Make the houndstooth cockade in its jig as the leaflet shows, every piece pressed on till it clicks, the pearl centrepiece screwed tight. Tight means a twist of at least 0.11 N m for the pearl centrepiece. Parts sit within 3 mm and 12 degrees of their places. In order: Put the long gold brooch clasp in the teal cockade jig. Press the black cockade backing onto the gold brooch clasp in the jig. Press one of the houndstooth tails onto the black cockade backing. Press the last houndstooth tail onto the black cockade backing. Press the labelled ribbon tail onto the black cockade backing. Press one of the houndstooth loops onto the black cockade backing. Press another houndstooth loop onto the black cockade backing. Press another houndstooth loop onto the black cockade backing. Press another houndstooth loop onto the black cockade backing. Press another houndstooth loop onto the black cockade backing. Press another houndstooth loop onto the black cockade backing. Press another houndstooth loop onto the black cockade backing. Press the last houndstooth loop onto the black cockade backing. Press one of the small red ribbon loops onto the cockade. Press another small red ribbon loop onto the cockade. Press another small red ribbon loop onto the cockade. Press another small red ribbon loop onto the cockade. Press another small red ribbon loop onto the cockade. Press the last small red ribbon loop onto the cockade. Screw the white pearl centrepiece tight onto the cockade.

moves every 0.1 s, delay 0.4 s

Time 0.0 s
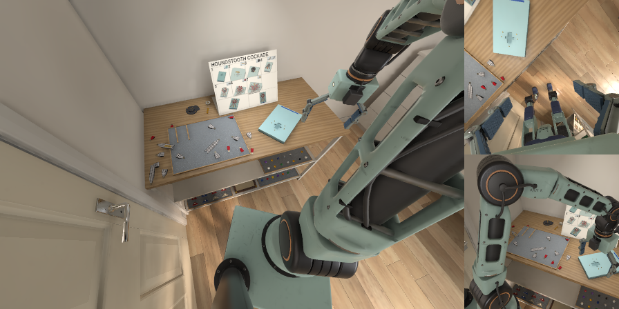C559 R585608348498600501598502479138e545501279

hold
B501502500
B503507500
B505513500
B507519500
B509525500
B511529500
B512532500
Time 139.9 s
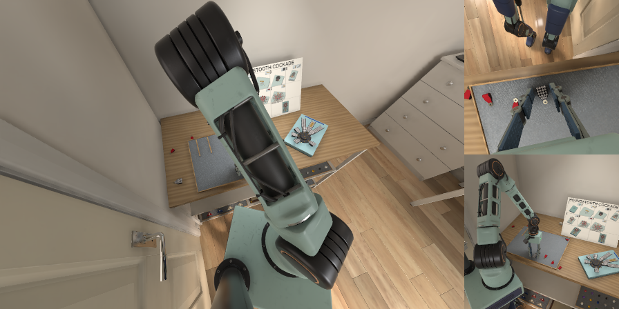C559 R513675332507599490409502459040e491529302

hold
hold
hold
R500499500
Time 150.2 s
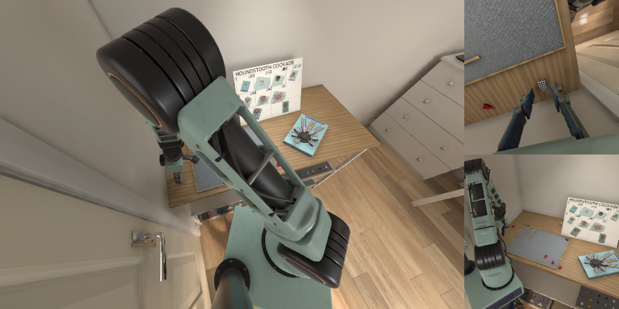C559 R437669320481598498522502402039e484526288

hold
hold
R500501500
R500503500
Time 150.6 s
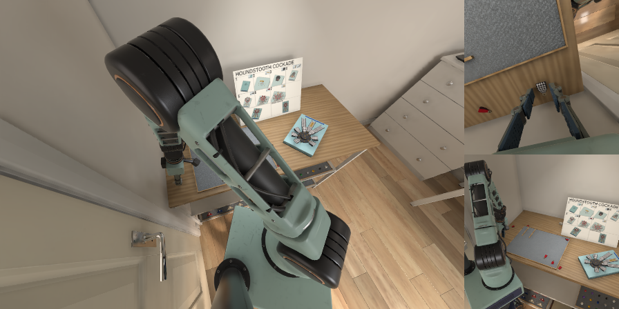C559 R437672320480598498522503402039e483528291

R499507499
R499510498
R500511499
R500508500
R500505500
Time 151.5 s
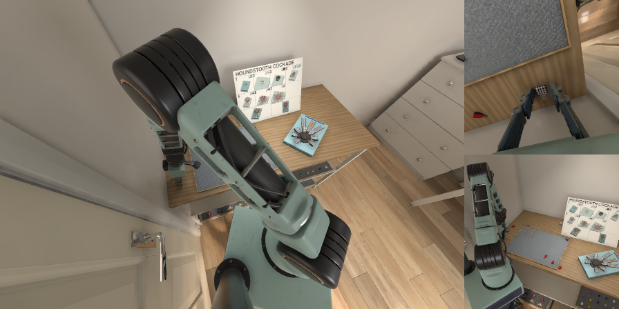C559 R437676320480598498522503402039e481531293

hold
hold
hold
hold
hold
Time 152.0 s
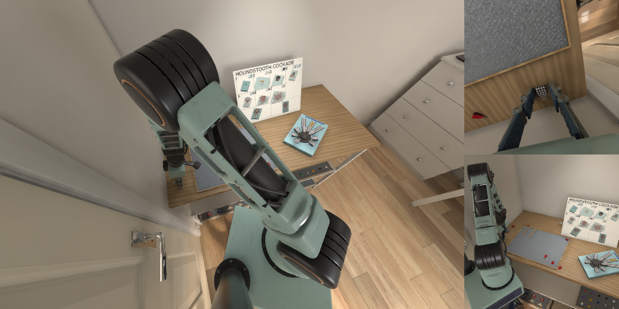C559 R437677320480598498522503402033e481531294

R500497500
R500493500
R500488500
R499485500
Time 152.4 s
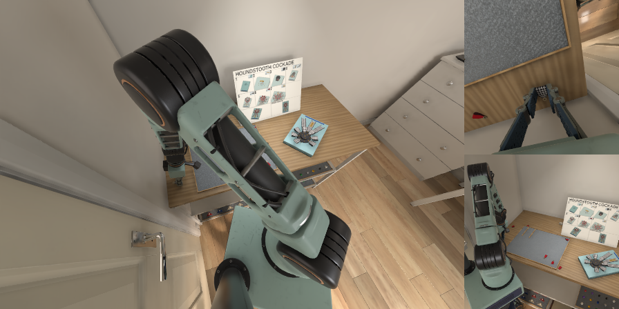C559 R437677320480598498522503402025e481531294

R499488500
R501495500
hold
hold
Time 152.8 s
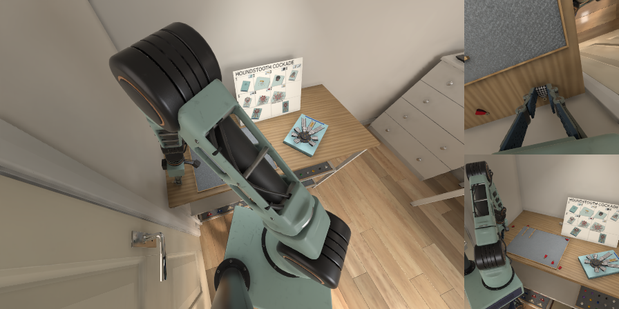C559 R437673320480598498522503402025e482529292

hold
R502496500
R506492501500501500500
R516484505499506499500
R528477510499510498500
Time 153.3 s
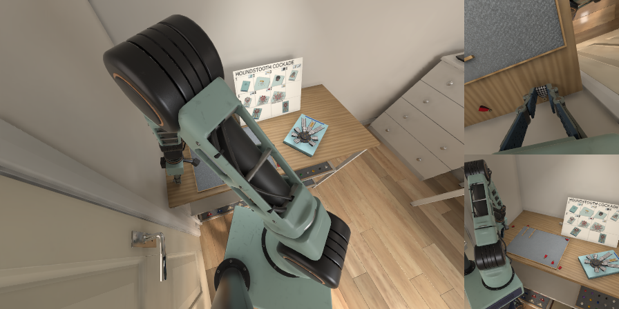C559 R437671320480598498522503402025e483527290

R542479515499515497500
R554484519499520496500
R561493519498522496500
R565499518499523496500
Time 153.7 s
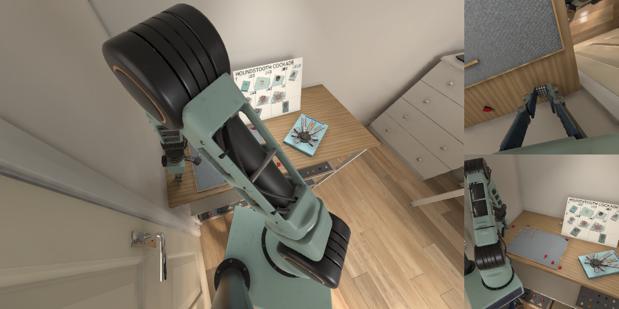C559 R441667321480598499518503402025e486524289

R566501518500523497500e517493506
R565500518500523497500
R566500518500524497500
R568500520500524497500
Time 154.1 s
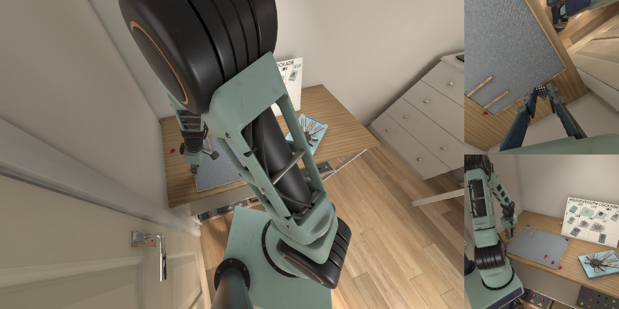C559 R462660328484599502490501400025e495516287

R566500519500523497500
R566500519501523498500
R565500518502523498500
R566500518502524498500
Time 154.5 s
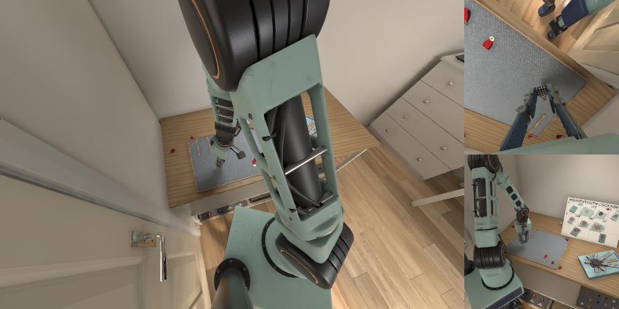C559 R491660336489599507455501411025e505513291

R564500518501523499500
R564500519502523499500
R564500519503523499500
R566501520503523499500
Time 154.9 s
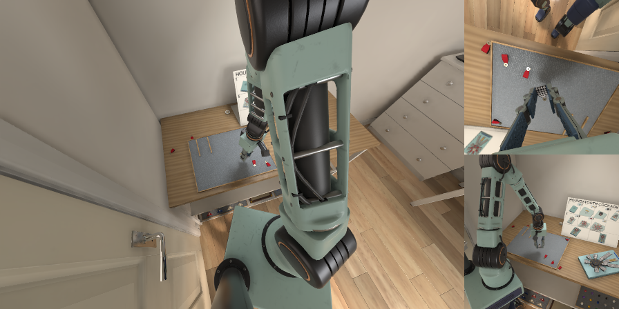C559 R520660345495599511427503432025e514513298

R565502521503523500500
R566501522503524500500
R565500521504523500500
R563501519504522501500
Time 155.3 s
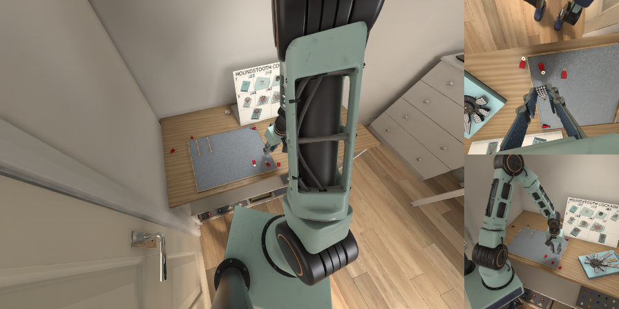C559 R549660353500599514408505462025e524516306

R555505516504519501500
R543509512504515500500
R527514507503509499500
R512517503502505500500
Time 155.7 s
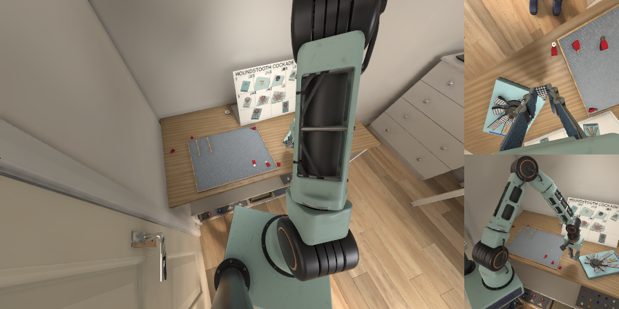C559 R574660361504599517400505493025e534523315

R504514501
R500507500
R499503500
hold
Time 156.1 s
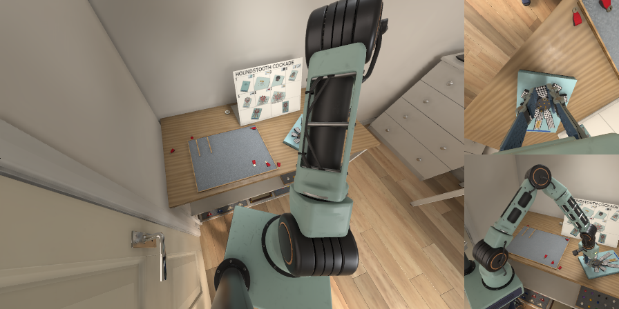C559 R597664368507598520402503520025e544530322

hold
hold
hold
R499501500
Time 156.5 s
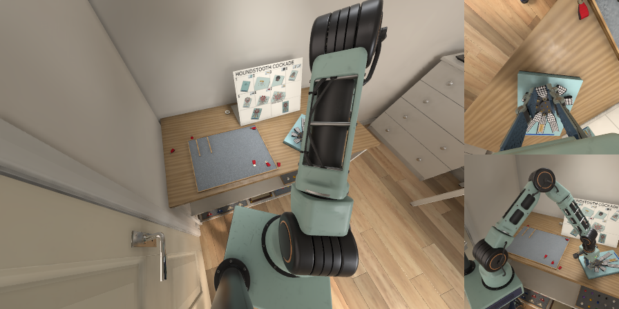C559 R598668368508597521403503522025e546533324

R499502499
R500504499
R500506500
R499506501
R499504500
hold
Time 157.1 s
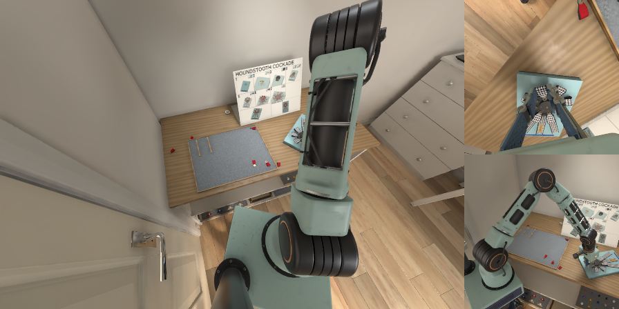C559 R597669368508597521402503522025e546533324

R499504500
R499503500
R499500500
R499497500
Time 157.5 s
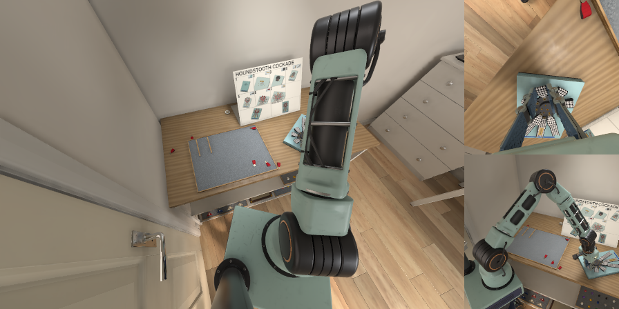C559 R598671368508597521403503522025e547533325

hold
hold
hold
R499500501500500499500
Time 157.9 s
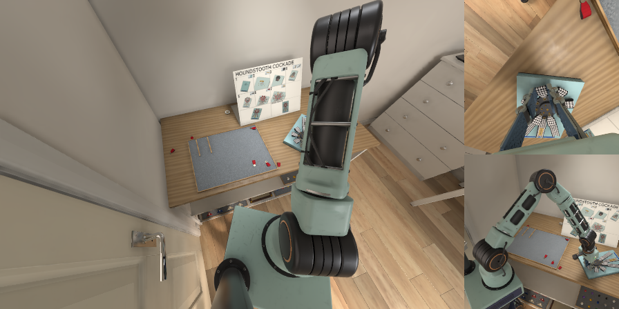C559 R597670368508597521403503522025e547533324

R499500501499500499500
R499501501499499499500
R499501501500499499515
R499501501500500500507
R500500500
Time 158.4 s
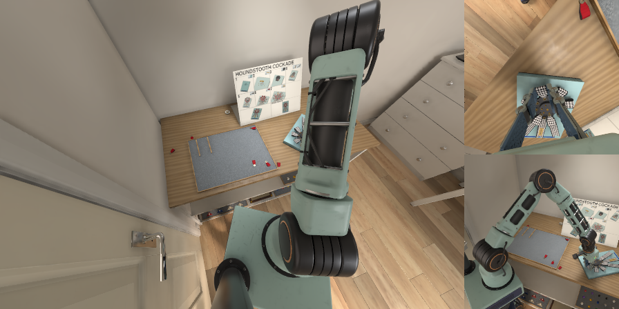C559 R597670368509598520403504522025e546533325

hold
hold
hold
hold
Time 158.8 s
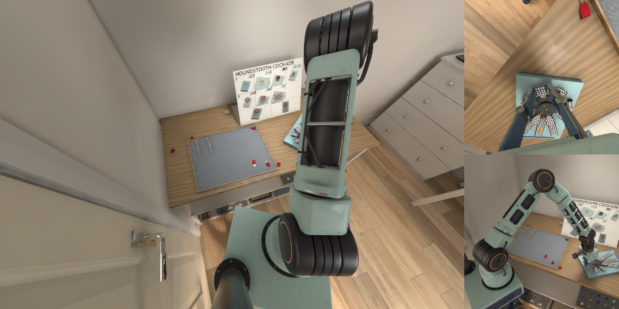C559 R597670369510598520403505522035e544534325

R501497500
R501492500
R499484499500499500500
R495479498499498500497
R487481493497495499500
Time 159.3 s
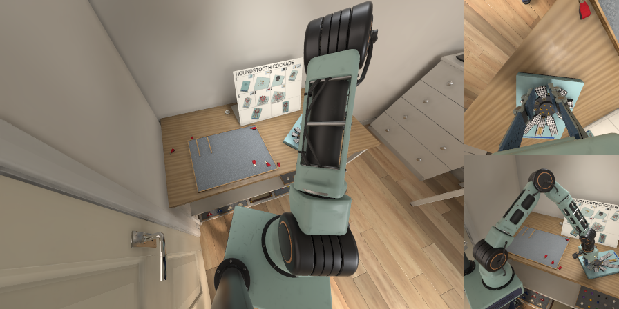C559 R597670368509598519403505522032e545534325

R476486487495491498500
R462493480492486498500
R449499474490482499500e463491488
R442501470488479499500
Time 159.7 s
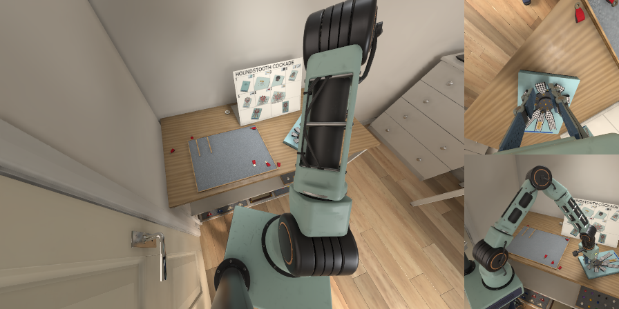C559 R597665368509598520402505521032e542530323

R440501469488478499500
R441501469488478500500
R446504471488479501500
R457512478491484502500
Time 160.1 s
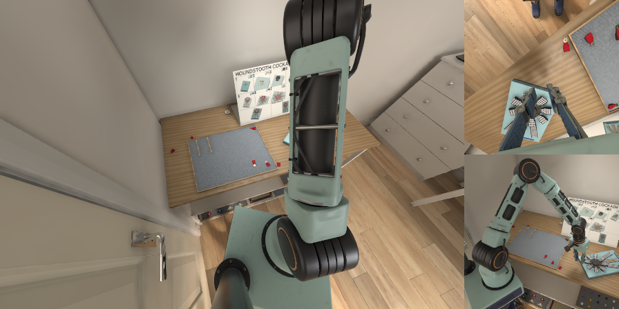C559 R580660359509599511400509500029e529525317

R469519485493489502500
R483520492496494502500
R493518497498497501500
R499511499
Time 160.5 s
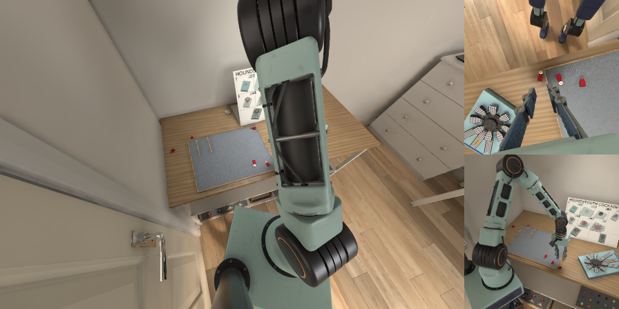C559 R556660346508600497406507466029e514522310

R500504500
hold
hold
hold
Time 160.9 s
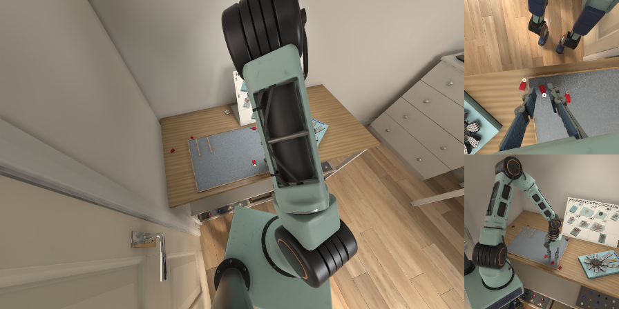C559 R547669341508599491410503456029e510526313

R500502500
R500504500
R500507500500501500500
R500511499
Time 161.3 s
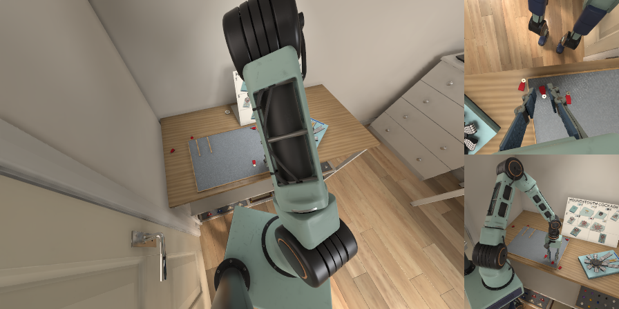C559 R547670341507599491411502455029e511527313

R500511499
R500508500
R500504500
R500502500
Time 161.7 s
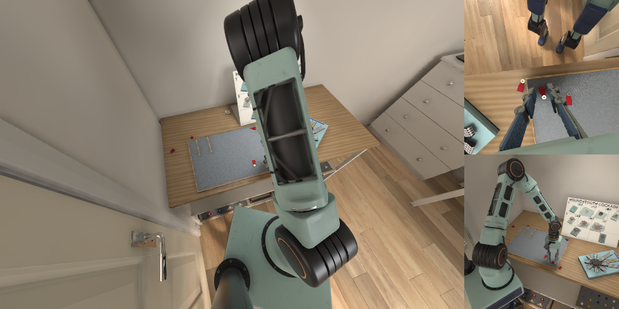C559 R547672341507599490410502456029e511528315

hold
hold
R500500500500500500470
hold
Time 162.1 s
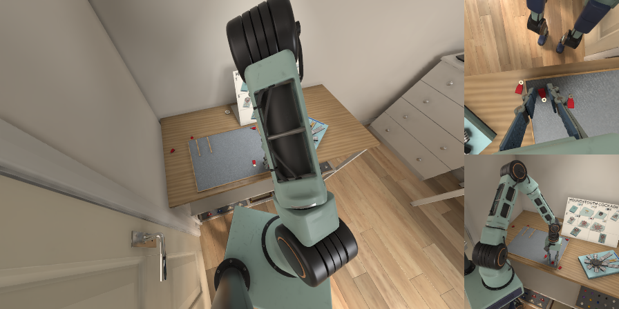C559 R547675341507599490410502456029e512530317

hold
hold
hold
hold
R500499500
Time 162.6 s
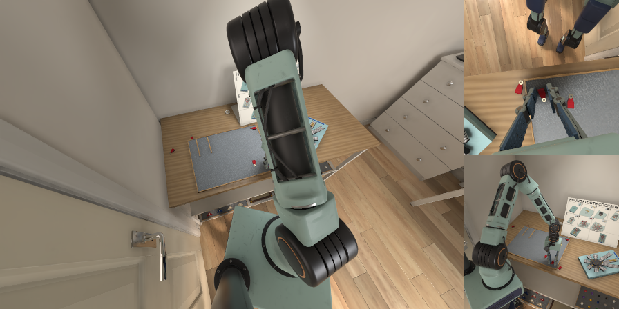C559 R547675341507599490410502456022e512530317

R500495500
R500490499
R500486499
R500486500
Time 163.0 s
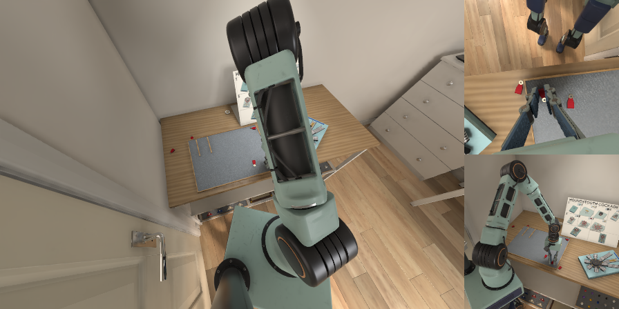C559 R547675341507599490410502456015e512530317

R501491501500500500500
R500497500
hold
R500500500
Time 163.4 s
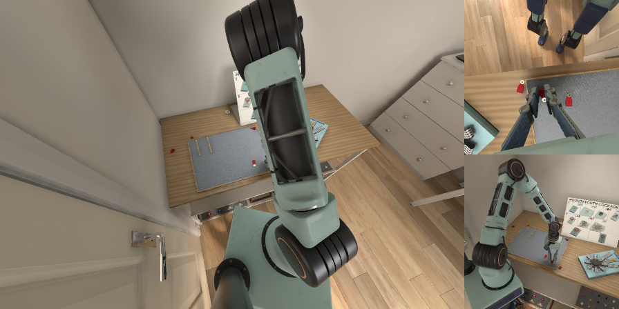C559 R547672341507599491410502456015e511527314

hold
hold
R501497501
R504492502500501500500
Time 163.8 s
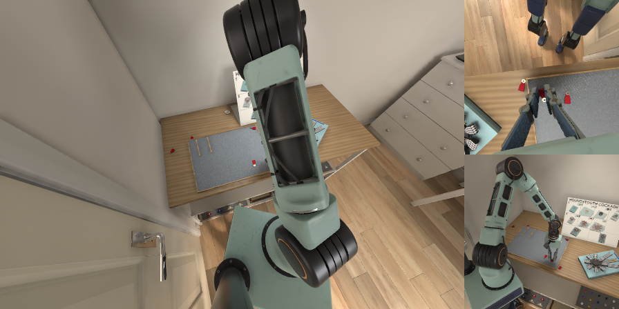C559 R547669341507599491410502456015e511526313

R512485507500504500500
R523482513500507500500
R537485522500510500500
R548490529501513500500
R553496533501516500500
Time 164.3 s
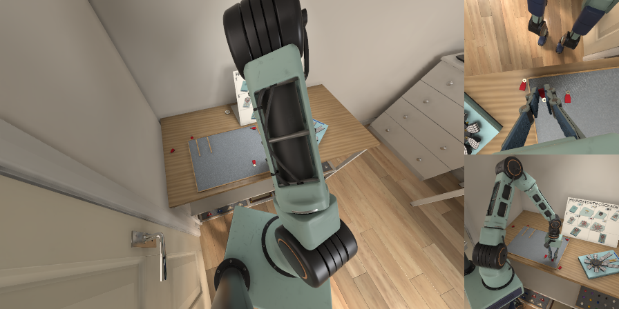C559 R548667341507599491410502457015e511525312

R555499535501517499500
R555500535501516499500
R557500535501516499500
R550502530501514500500
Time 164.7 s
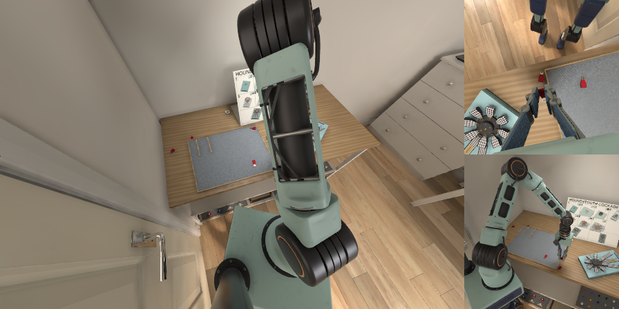C559 R563661350505599490404502471015e517527316

R539506525501511500500
R525511518502507499500
R513514510502504499500
R505511504
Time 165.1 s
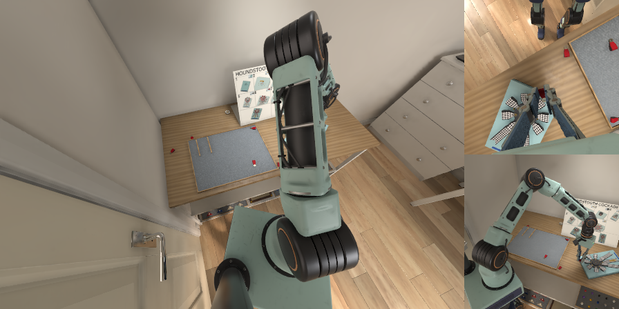C559 R587660366503599489400503496015e531540329

R501506502
hold
R500501500
hold
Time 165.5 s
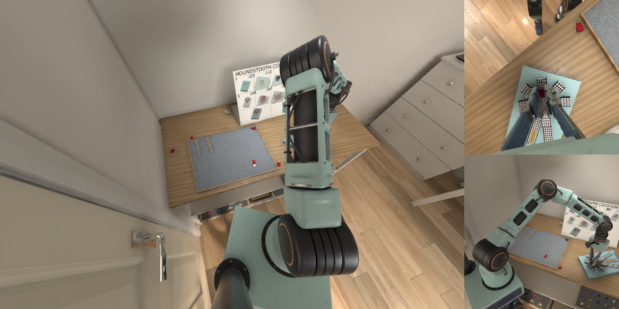C559 R599665374502599489400503508015e541550335

hold
R500500500500501500500
R500500500500502500500
R501502500500502500500
R501505500500502500500
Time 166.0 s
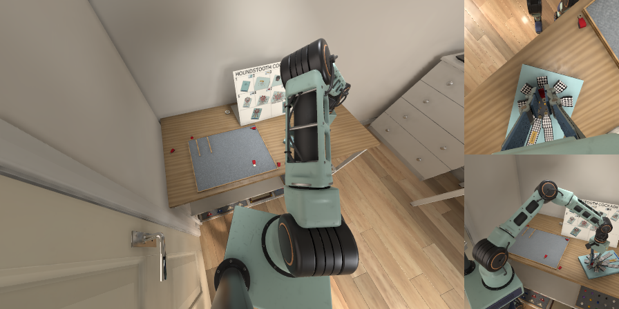C559 R600666375502599490400503508015e541551335

R500506500
R500506500
R500505500
hold
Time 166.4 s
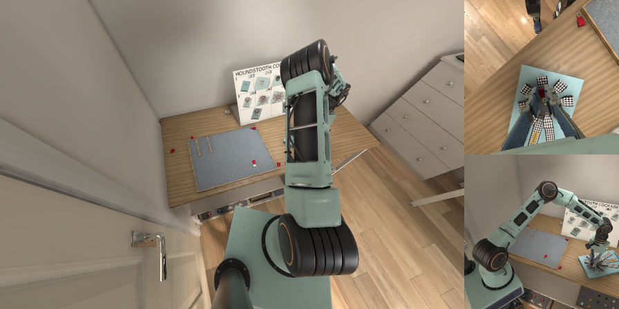C559 R600667375502599490401503511015e542551335

hold
hold
R499501500
R500499500
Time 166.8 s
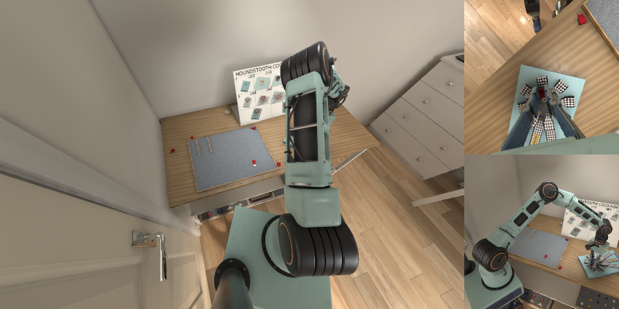C559 R600668375502599490401503512015e542552336

R500498500
hold
hold
R500499500
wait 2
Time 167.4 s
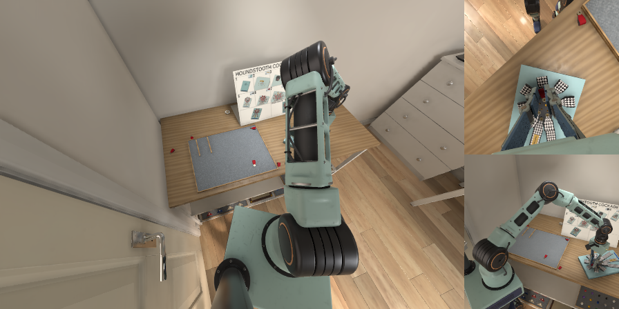C559 R600668375502599490401503512015e542552336

R500501500
R500502500
hold
R500501500500500500515
R500501500500500500507
hold
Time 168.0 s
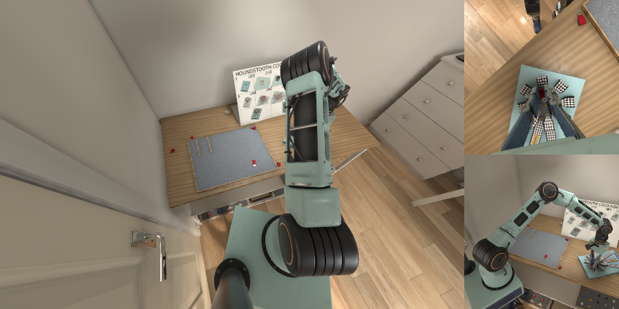C559 R600668375502599490401503512015e542552336

hold
hold
hold
R501497499
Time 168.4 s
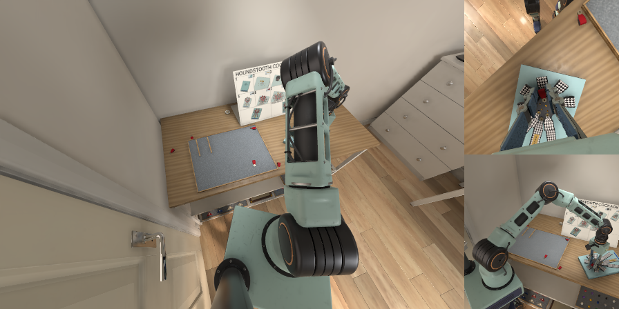C559 R600669375502599490401503512022e542552336

R501493499500500500504
R499485500
R495480501499498500506
R484483500499494501500
R471490499499489502500
R455497497499482503500
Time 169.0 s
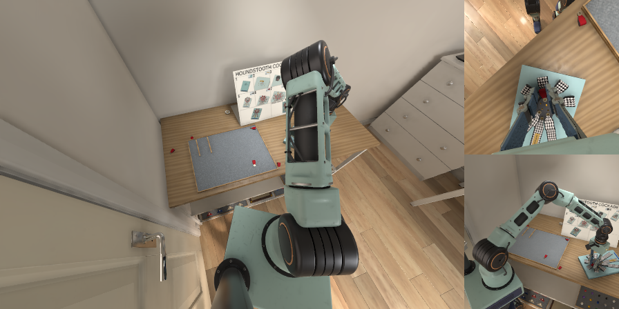C559 R600668374502599490401503512022e542551335

R443500497499476504500e470485490
R437502497499473505500e469487489
R433503496498472506500
R433501497498472506500
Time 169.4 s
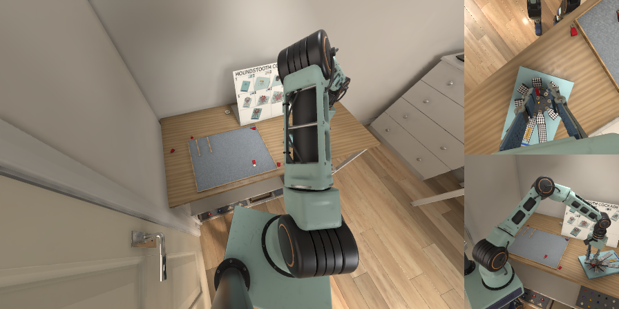C559 R593660374502599489400502503030e537545333

R433498499499472506500
R432498499500472506500
R433498498500472506500
R431499497499472507500
